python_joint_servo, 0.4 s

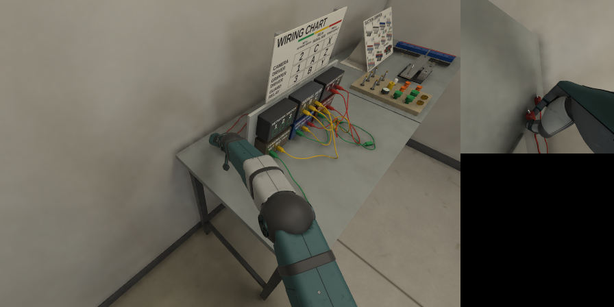R joints -70 69 49 11 -53, 362 766 17, 59 20 -78, -33 94 -1, 4, tips 15 32 124, 16 59 125, 7 44 64. Torso joints 598. Base. Head 53 49. Camera -12 236 698, 40 52 -75, 79 -61 0
arm.servo_j([-1.217, 1.198, 0.853, 0.199, -0.928])
arm.gripper.move(0.004)
arm.move_thumb(0.015, 0.032, 0.124)
arm.move_index(0.016, 0.059, 0.125)
arm.move_middle(0.007, 0.044, 0.064)
torso.move(0.598)
base.move(0.000, 0.000, 0.000)
head.move(0.918, 0.849)

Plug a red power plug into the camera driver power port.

arm.servo_j([-1.224, 1.172, 0.904, 0.165, -0.926])
arm.gripper.move(0.000)
arm.move_thumb(0.016, 0.039, 0.123)
arm.move_index(0.017, 0.051, 0.123)
arm.move_middle(0.007, 0.045, 0.063)
